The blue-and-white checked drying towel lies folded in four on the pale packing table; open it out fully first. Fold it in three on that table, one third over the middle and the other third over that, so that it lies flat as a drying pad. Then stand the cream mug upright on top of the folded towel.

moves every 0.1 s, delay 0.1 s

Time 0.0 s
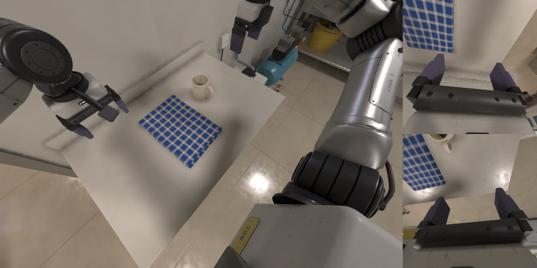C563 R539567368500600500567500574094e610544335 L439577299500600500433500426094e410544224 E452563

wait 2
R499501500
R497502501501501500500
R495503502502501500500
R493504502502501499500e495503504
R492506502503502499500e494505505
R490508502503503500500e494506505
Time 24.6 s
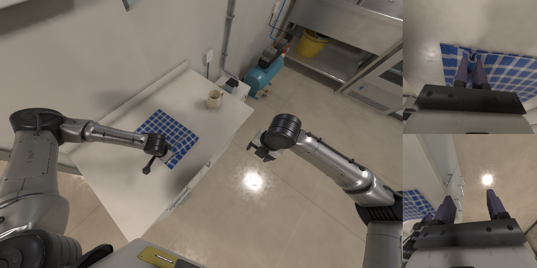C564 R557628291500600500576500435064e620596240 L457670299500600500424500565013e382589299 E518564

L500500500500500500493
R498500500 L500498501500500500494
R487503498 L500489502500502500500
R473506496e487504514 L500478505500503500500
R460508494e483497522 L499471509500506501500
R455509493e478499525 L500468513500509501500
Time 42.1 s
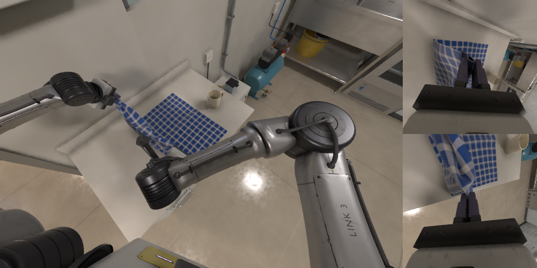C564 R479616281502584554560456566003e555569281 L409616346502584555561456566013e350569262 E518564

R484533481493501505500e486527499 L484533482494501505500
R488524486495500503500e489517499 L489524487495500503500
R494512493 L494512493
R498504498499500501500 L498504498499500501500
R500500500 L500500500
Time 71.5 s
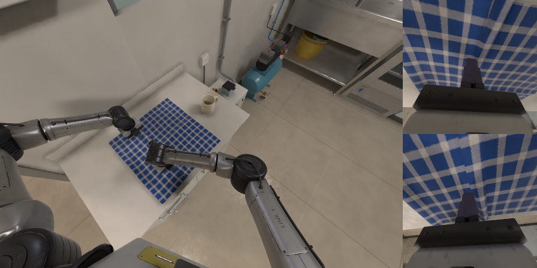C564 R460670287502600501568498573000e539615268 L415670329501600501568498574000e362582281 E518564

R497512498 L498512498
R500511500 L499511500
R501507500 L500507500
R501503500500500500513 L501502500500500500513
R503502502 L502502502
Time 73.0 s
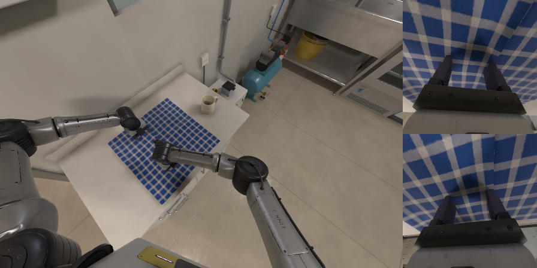C564 R465673293501600501568498574074e542616268 L420674335501600501568498573075e368585286 E518564

R505503504 L504502504
R503503502 L503502502
hold
hold
hold
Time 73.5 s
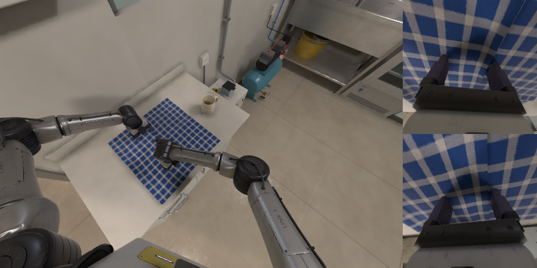C564 R466673294501600501567499574080e543616268 L421674336501600501568499573081e369585288 E518564

R504493501 L502492502
R507484504501500500462 L504484505501500499462
R513481509502500501500 L507482515502500501500
R522484514503500503500e527490505 L510484525503500503500
R531487519503500505500e535490504 L514486535503500505500
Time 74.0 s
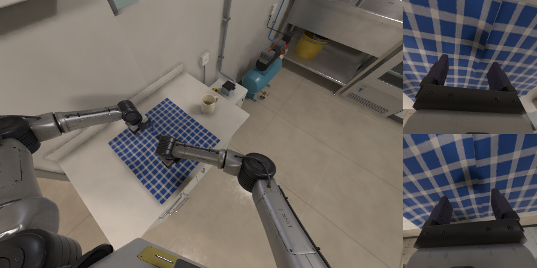C564 R472667297499600504568498574080e550613270 L423667342499600503568498573077e371584290 E518564

R537488522504500506500 L516487541504500506500
R539489523504500506500 L517488544504500506500
R538490523504500506500 L517490544505500506500
R538494524505500506500 L517494544505500506500e536501525
R539497524505500506500 L517497544505500506500
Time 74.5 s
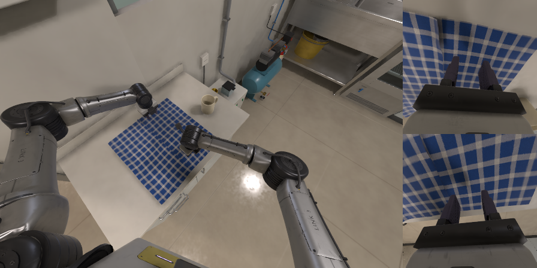C564 R492661310488599512568500574042e571609268 L432661365488599511568500573042e388585303 E518564

R540499524505500506500 L517499545506500506500
R540499524505500505500 L517499545506500506500
R539499524505500505500 L517499544505500506500
R536499523505500505500 L516499541505500505500
R530499518504501504500 L513499534505500504500
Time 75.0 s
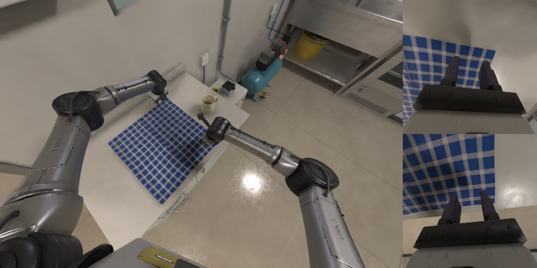C564 R514660323478595521568500574042e587608262 L442660389478596520568500574042e413589313 E518564

R521500512503500503500e514496494 L509500524504500504500
R510500506 L504500513
hold
R499500500
hold
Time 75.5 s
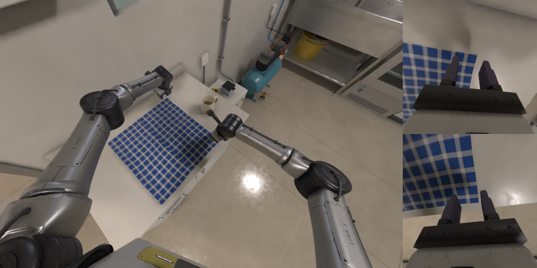C564 R519660326475594523568500574042e591607261 L444660396475594523568500574042e423590315 E518564

R500502501500501500495 L501502500500500500495
R499512502499501501500 L502512501499501501500
R498522502498501502500 L502523502498503502500
R499524500498501502500 L501525501498503502500
R500519500499501501500 L501520500
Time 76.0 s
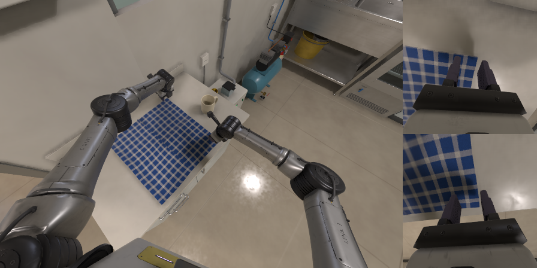C564 R519667327474594522569502573040e589610260 L445667396474594522570503572037e429594315 E518564

R499515501 L500515501
R499513501 L500512501
R500507500
R501504499 L500503500
hold
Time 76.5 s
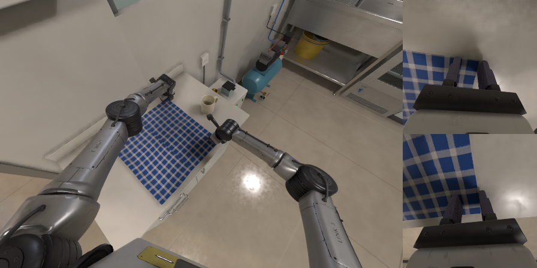C564 R519672327473594522569503572037e587614259 L445673397474594522570503571037e437599313 E518564

R501504499499500500463 L500503499500500500490
L500503499500500500490
L500503499500500501490
hold
hold
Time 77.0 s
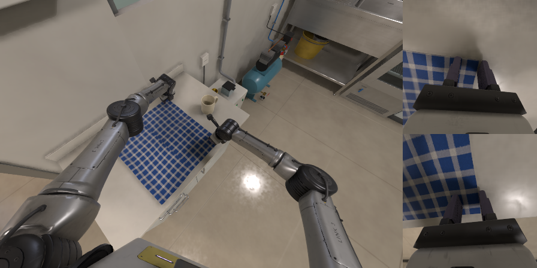C564 R519672328474594521569503572028e587613259 L446673397473594522570504571030e438599313 E518564

R499504497 L499503498500500500490
L499503498500500500490
L499503498500500500490
L499503498500500500490
hold
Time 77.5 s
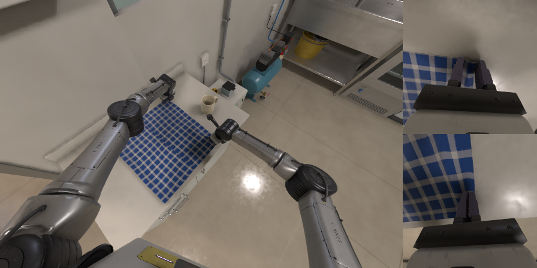C564 R519672327473594521569503572002e587614259 L445673397473594521570504571021e438599313 E518564

L500503498500500500490
L500503499500500500491
L500503499501500500495
hold
R501503498500500500500
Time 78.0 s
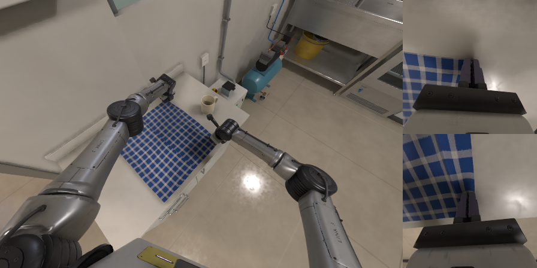C564 R519672327473594521569503572002e587614259 L445672397473594522570504571004e437599313 E518564

L500503498
hold
hold
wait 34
R496495493 L495495494
R492487488 L491486488500499499500e455482503
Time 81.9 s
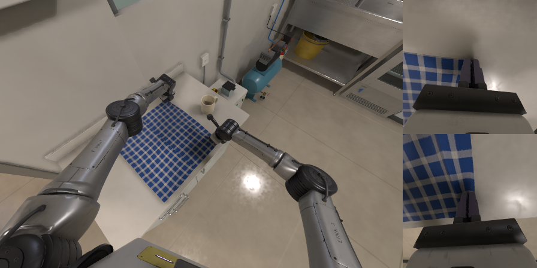C564 R518672327473594521569503572002e587614259 L445672396473594522570503571003e433598314 E518564

R487477486501500499500 L484476485e446474500
R483467483501499499500 L481467481501498499500
R480462478501499499500 L478462475501498499500
R477463474501499499500e501486507 L475462471501498498500
R474468471503499497500 L473467470503498497500
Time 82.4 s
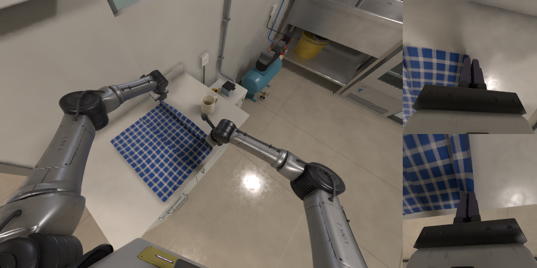C564 R511658319474594523569501573002e589610260 L438659388474594523569501573003e408587312 E518564

R472474469505499495500 L471472469505499495500
R469479467506499494500 L469477466506500494500
R468482465507500493500 L467481463507500493500
R467485465507500493500 L467485463507500493500
R468492465507500493500 L467492464507500493500
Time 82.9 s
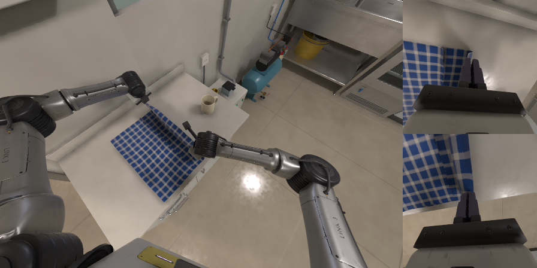C564 R494643299484593533567486573002e579605267 L420643368484593533567486573003e372577293 E518564

R468501465508500492500e462502512 L467501464508500492500
R468511465508500492500e457506509 L468510464508500492500
R469517465508500492500 L468516465508500492500
R470520466508500492500 L469519466508500492500
R472520469507500493500 L472521468507500493500
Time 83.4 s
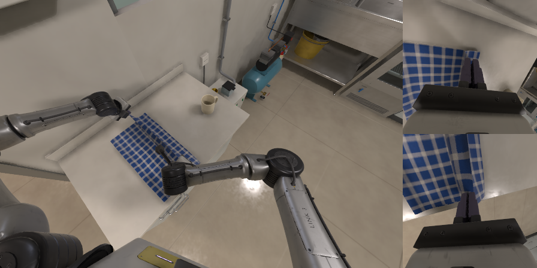C564 R476647281497588547564465569002e556610271 L402647349497588547564465569003e353574268 E518564

R475520473505500495500 L476520473506500495500
R480520477504500496500 L480520478504500496500
R482521480503500497500 L482521480503500497500
R482521481502499498500 L482522480502500498500
R482522480502500498500e475510490 L482522480502500498500
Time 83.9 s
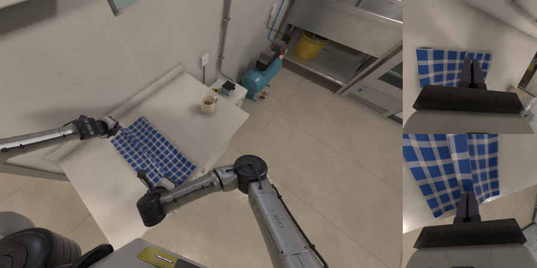C564 R465657268504584554561455565002e541616268 L391657337504584554560455566003e349571258 E518564

R483521481502500498500 L483521481502500498500
R485519483502500498500 L484519483502500498500
R490514487 L488515488502500499500
R495507494501500500500 L495507494
hold
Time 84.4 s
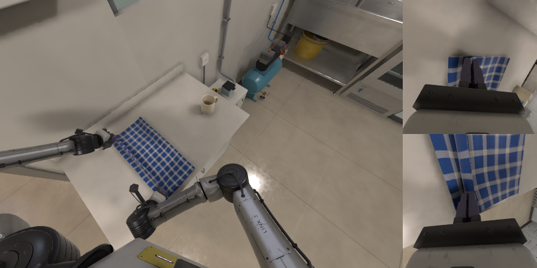C564 R456668259507582557559450564002e529622262 L382668328507582557559450564003e348571255 E518564

hold
hold
hold
hold
R500500500500500500528 L500500500500500500527
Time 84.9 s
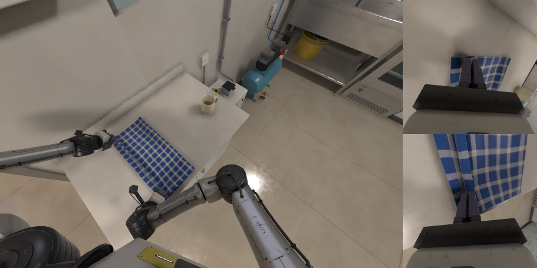C564 R456668259507581558559450563002e529622262 L382668327507581558559450564003e347571255 E518564

hold
hold
hold
hold
hold
hold
